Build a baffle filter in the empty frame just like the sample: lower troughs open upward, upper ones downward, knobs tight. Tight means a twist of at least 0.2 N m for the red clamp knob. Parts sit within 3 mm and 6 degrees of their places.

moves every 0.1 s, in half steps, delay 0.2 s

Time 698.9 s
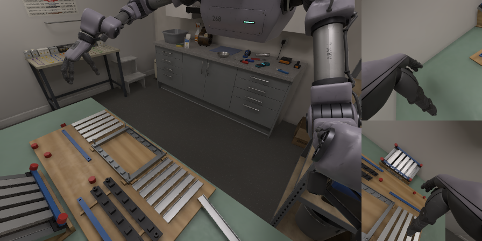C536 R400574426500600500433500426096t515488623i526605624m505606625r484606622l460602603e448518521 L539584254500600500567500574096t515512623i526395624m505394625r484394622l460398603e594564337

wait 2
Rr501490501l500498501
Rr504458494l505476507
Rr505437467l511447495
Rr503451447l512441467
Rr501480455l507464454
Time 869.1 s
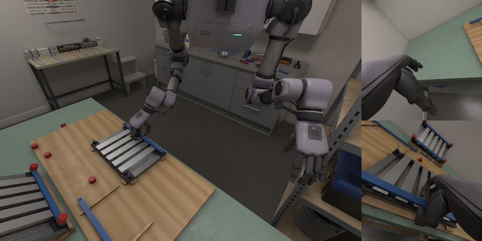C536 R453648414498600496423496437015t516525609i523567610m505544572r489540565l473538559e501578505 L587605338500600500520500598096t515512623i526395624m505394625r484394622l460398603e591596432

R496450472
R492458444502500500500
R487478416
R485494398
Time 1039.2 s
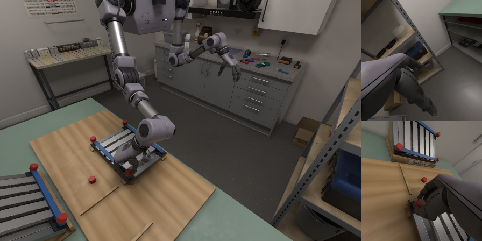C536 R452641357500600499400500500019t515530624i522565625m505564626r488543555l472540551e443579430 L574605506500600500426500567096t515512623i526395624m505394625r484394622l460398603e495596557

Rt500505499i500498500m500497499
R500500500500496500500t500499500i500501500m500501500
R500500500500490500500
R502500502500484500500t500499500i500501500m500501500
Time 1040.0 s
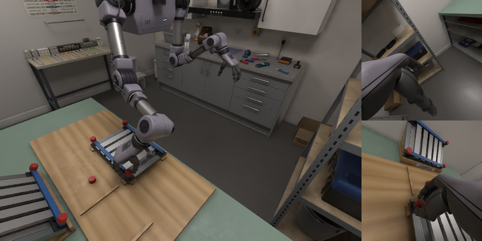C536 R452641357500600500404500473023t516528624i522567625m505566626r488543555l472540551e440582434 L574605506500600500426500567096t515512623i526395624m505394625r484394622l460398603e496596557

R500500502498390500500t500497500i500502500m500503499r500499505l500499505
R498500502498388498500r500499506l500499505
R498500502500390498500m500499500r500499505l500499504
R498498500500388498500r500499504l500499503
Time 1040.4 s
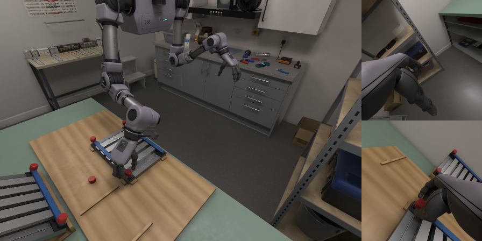C536 R452641357499600500464500407032t515524624i523570625m505571625r489541561l473539556e414590448 L574605507500600500426500567096t515512623i526395624m505394625r484394622l460398603e496596557

R498498500500388498500l500499502
R498498500500390498500r500500501
R498498498500394498500r500500501l500500501
R498498498502402498500
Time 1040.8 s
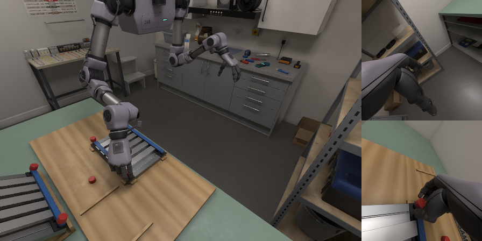C536 R452641358499600500535500406031t515524624i523570625m505570625r489540565l473538559e397585446 L574605506500600500426500567096t515512623i526395624m505394625r484394622l460398603e496596557

R498500498502408498500
R498500496502408498500
R498498496502408498500
R500496496504400498500
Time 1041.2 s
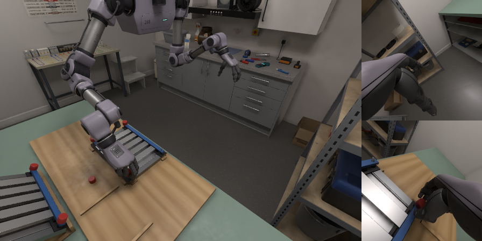C536 R451641358498600499589501455031t515524624i523570625m505570625r489540566l473538559e387574435 L574605506500600500426500567096t515512623i526395624m505394625r484394622l460398603e496596557

R500496496504394500500
R502496496502394500500
R502496498502402500500
R502496502504416500500
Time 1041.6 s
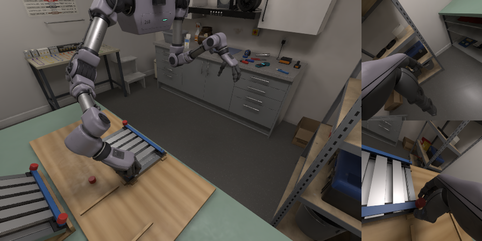C536 R451641357500600498593501537031t515524624i523570625m505570625r489540566l473538559e406569419 L574605506500600500425500567096t515512623i526395624m505394625r484394622l460398603e495596557

R504496502504442502500
R502498504502460502500
R502498504502478502500
hold
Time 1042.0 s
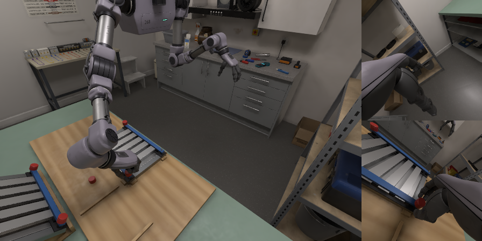C536 R451641357501600499565500576031t515524624i523570625m505570625r489540566l473538559e429560409 L574605506500600500426500567096t515512623i526395624m505394625r484394622l460398603e495596557

hold
hold
hold
R500498498500506500500i500499500
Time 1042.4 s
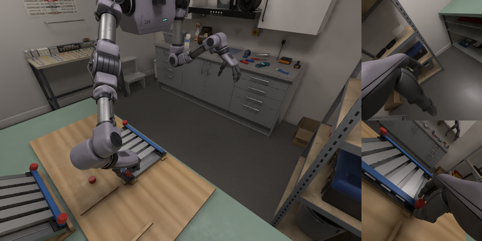C536 R451641357500600499563500578031t515524624i523570625m505570625r489540566l473538559e433557407 L574605506500600500426500567096t515512623i526395624m505394625r484394622l460398603e495596557

R500500500500516500500t500504500i500495500m500496500
R498502502500538500500t500505500m500495500
R498502502500556500500i499494500m500495500
R498500502500566498500t499504500i499494500m500495500
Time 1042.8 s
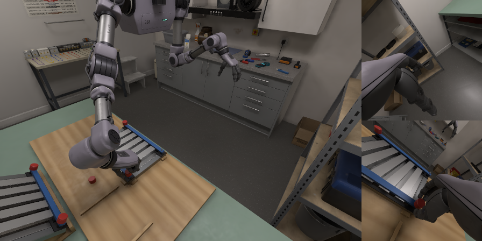C536 R451641357500600499573501568025t516527624i522566626m505567625r489540566l473538559e424564411 L574605506500600500426500567096t515512623i526395624m505394625r484394622l460398603e496596557

R500500500500582498500t499504500i500499500m500499500
R500500500500600498500t500501500i500498500
R500500500500602498500t501506498i500495498m500497498r500500499l500500499
R500500502498598496500t502510497i499491498m500493498r500500497l500500497
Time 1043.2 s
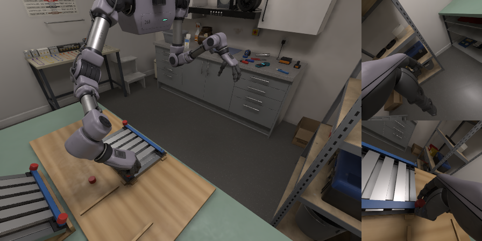C536 R451641357498600500599502514021t515529625i522565626m505565626r489540566l473538559e399570422 L574605506500600500426500567096t515512623i526395624m505394625r484394622l460398603e496596557

R500500500498596496500t502513496i499490497m500492497
R500500500498592498500t502513496r500500497l500500498
R502500500498592498500i499492497r500500497l500500498
R502498500498596498500r500500497l500500498
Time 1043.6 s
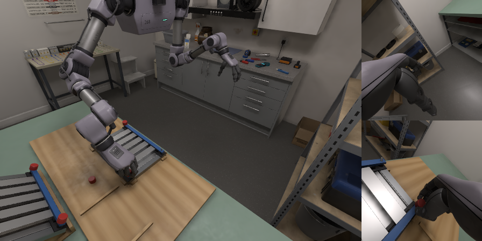C536 R451641357499600501588501453019t515530624i522563626m505564625r489540563l473538557e388572432 L574605506500600500426500567096t515512623i526395624m505394625r484394622l460398603e496596557

R500500500498600500500r500500497l500500498
R502500498498604502500
R502500498498612502500m500492497r500501497l500501498
R500498498498614502500
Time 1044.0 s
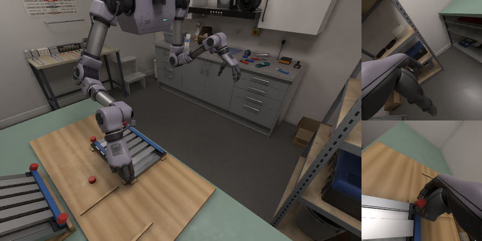C536 R452641357501600501536501407019t515531624i522563625m505565625r489540559l473538554e392582444 L574605506500600500426500567096t515512623i526395624m505394625r484394622l460398603e495596557

R500498498498614502500
R500500500500612502500r500501499l500501498
R500500500500614502500
R500498500502614502500
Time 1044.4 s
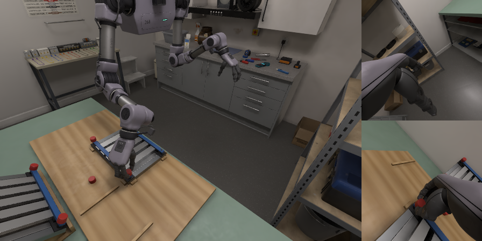C536 R452641357502600500454501411018t515530624i522563625m505564625r488541557l473539553e413589448 L574605506500600500425500567096t515512623i526395624m505394625r484394622l460398603e495596557

R500498500502610502500
R500498500502596504500
R500498502502574504500
R500498504502542502500
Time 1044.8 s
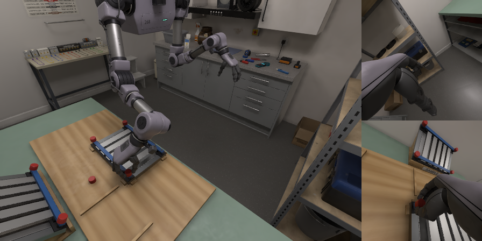C536 R452641356501600499402501481018t516530624i522563625m505564625r488542556l472540551e439582434 L574605506500600500426500567096t515512623i526395624m505394625r484394622l460398603e495596557

hold
R500498502
hold
R500500500500500500500
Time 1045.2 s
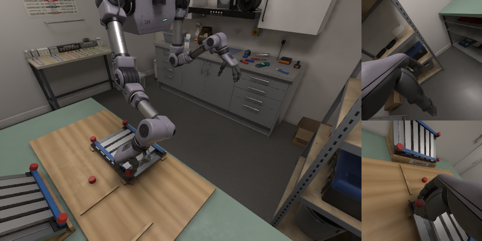C536 R452641356500600500400500500019t516530624i522563625m505564625r488542556l472540551e443579430 L574605506500600500426500567096t515512623i526395624m505394625r484394622l460398603e495596557

hold
R500500502
hold
hold
R500500500
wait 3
R500500502500498500500t500508498i500495499m500496499r500501500
R500500502500496500500t500501500i500499500m500499500r500501500
R500500502500490500500t500499500i500501500m500501500r500499500
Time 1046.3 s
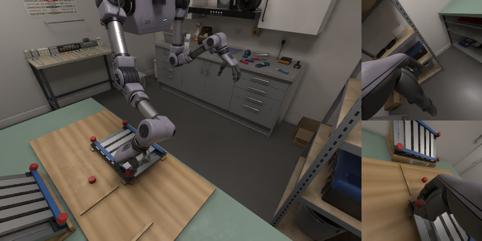C536 R452641356500600500400500499018t516530624i522563625m505564625r488542556l472540551e443579430 L574605506500600500426500567096t515512623i526395624m505394625r484394622l460398603e496596557

R500500502500478500500r500499500
R500500502500444500500t500499500i500501500m500501500
R500500502500408500500m500501500
R500502504500392500500t500496500i500504500m500504500
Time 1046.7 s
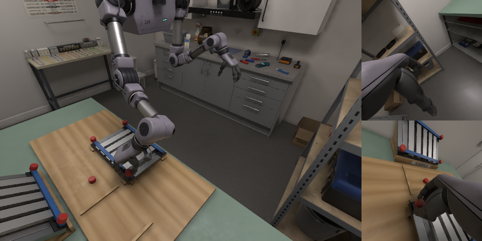C536 R452641357500600500401500485022t516528624i522565626m505565625r488542556l472540551e439583435 L574605506500600500426500567096t515512623i526395624m505394625r484394622l460398603e496596557

R500500502500390500500
R500500500498388500500t500498500
R498500500498390498500i500502500r500499504l500499503
R498500502500390498500t499499500m500501500r500499505l500499504
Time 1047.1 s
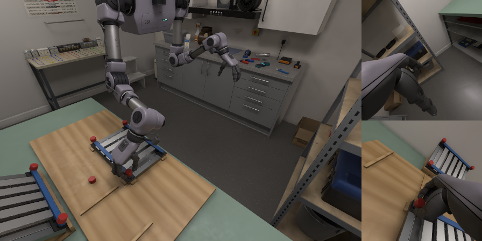C536 R452641357499600501442500418029t516525624i522569626m505569625r488542556l472540551e418590447 L574605506500600500426500567096t515512623i526395624m505394625r484394622l460398603e496596557

R500498500500390498500r500498506l500499505
R500498500500388498500r500499505l500499505
R498498500500390498500r500500504l500499504
R496498498500394498500
